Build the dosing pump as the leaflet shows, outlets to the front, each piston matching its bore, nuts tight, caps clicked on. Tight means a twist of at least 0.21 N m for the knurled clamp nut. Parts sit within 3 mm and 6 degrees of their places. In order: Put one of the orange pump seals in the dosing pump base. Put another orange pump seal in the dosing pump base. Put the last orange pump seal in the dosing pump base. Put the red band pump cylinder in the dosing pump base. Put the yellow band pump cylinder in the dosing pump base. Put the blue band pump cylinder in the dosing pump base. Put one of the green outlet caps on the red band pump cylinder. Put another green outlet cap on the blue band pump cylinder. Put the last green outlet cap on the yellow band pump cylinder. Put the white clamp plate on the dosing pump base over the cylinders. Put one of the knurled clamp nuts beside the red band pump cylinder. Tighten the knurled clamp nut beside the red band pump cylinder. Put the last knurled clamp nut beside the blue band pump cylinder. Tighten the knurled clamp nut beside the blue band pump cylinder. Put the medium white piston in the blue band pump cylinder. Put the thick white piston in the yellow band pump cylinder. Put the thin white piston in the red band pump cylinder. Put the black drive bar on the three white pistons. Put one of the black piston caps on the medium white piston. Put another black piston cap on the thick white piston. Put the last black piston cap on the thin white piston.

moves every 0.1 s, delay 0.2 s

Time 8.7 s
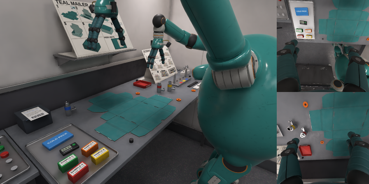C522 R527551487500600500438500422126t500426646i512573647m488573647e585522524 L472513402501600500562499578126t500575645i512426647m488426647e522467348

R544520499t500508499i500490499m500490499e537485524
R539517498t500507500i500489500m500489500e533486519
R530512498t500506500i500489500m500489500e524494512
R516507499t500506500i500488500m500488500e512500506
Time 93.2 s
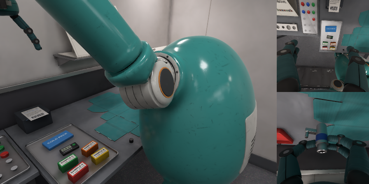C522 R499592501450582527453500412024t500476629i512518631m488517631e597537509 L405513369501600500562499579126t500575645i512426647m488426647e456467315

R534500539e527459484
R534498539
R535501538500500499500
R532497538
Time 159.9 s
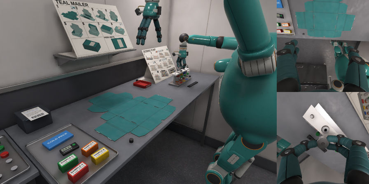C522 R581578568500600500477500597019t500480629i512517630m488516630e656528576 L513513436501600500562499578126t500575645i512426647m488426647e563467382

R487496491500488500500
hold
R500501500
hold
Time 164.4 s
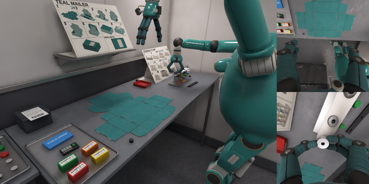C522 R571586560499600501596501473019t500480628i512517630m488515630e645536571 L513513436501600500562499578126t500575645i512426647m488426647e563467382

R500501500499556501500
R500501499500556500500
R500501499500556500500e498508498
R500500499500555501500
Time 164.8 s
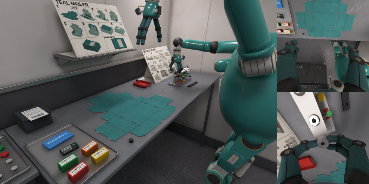C522 R570586561499600500544500410019t500480629i512517630m488515630e645537571 L513513436501600500562499578126t500575645i512426647m488426647e563467382

R500500499501555501500
R500500499501556501500e500498501
R500500498500556501500
R500500498500553501500
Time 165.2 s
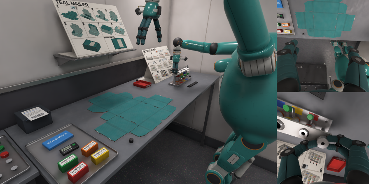C522 R570586561499600500463500407019t500480629i512516630m488515630e644540570 L513513436500600500562499578126t500575645i512426647m488426647e563467382

R500500498500538501500
R500500498500522500500
R500500498500509500500
hold
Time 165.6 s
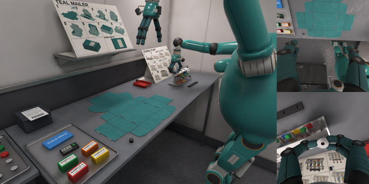C522 R571586561499600500416499446019t500480629i512516630m488515630e645540570 L513513436501600500562499578126t500575645i512426647m488426647e563467382

R500500498500500500500
hold
Rt500513494i500489495m500491496
R499500497500500500500t500504498i500496499m500497499
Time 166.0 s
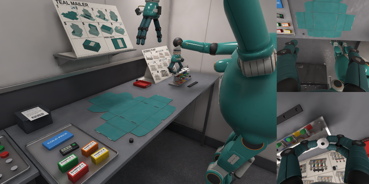C522 R571586561499600500411499454019t500480629i512516630m488515630e645540570 L513513436501600500562499578126t500575645i512426647m488426647e563467382

R500500498t500499500i500501500m500501500
R500500499500498500500t500498500i500502500m500502500
R501500500500491500500t500498500i500503500m500503500
R501500501500473500500t500496500i500504500m500504500
R500500501500455500500t500493501i500509500m500509500
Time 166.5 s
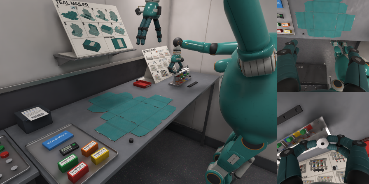C522 R571586561499600500411499454023t500477630i512518630m488517630e644540570 L513513436501600500562499578126t500575645i512426647m488426647e563467382

R500500501500447499500t500496500i500507500
R500500500500446499500
R500500500500446499500m500502500
R500500500500446499500t500501500
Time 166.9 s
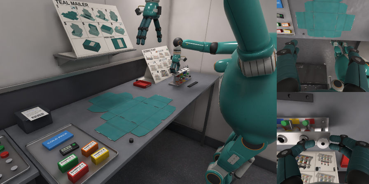C522 R571586561499600500442499419034t500472630i512523630m488523631e645539570 L513513436501600500562499578126t500575645i512426647m488426647e563467382

R500500500500446499500
R500501500500446499500
R500500500500446500500
R500500500500446500500
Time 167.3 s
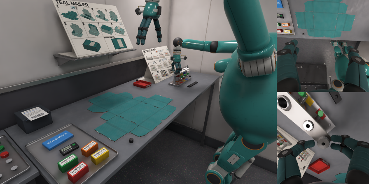C522 R571586561500600500528500404037t500472629i512526630m488526631e645536571 L513513436501600500562499578126t500575645i512426647m488426647e563467382

R500500500500446499500
R500500500500446499500
R500500501500446499500
R500500500500445499500
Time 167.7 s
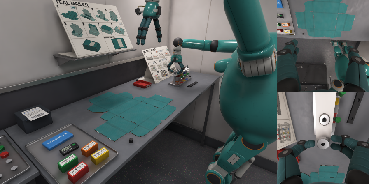C522 R571586561499600500589501455037t500473630i512526630m488526631e645535571 L513513436501600500562499578126t500575645i512426647m488426647e563467382

R500500500500445499500
R500500500500446499500
R500500500500446499500
R500500500499446499500
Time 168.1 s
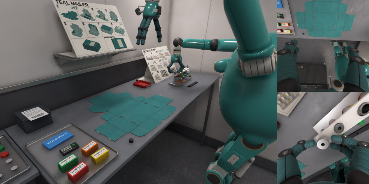C522 R571586561499600500597501524037t500473630i512526630m488526631e645533572 L513513436501600500562499578126t500575645i512426647m488426647e563467382

R500500500499446499500
R500500500500446499500
R500500500500446500500
R500500500500446499500
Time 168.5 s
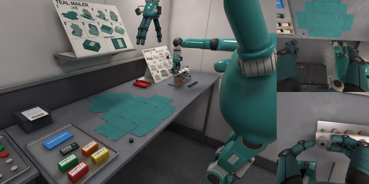C522 R571586561499600500541500591037t500473630i512526630m488526631e645532572 L513513436501600500562499578126t500575645i512426647m488426647e563467382

R500500500500446499500
R500500500500445499500
R501500500500445499500
R500500500500446499500
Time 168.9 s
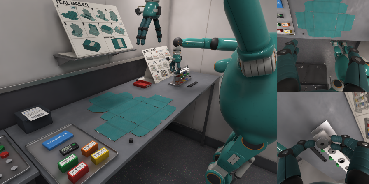C522 R571586561499600500462499592037t500473630i512526630m488526631e645531572 L513513436501600500562499578126t500575645i512426647m488426647e563467382

R500500500500446499500
R500500500499449499500t500504500i500496500m500496500
R500500500499465500500t500505500m500495500
R500500500500483500500i500496500m500495500
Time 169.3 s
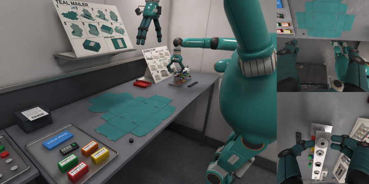C522 R571586561499600501406499535037t500473630i512526630m488526631e645530572 L513513436501600500562499578126t500575645i512426647m488426647e563467382

R500500500500494500500t500503500i500496500m500495500
Rt500502500i500496501m500495500
R500500500500500500500t500502500i500496501m500495500
Rt500497500i500495500m500495500
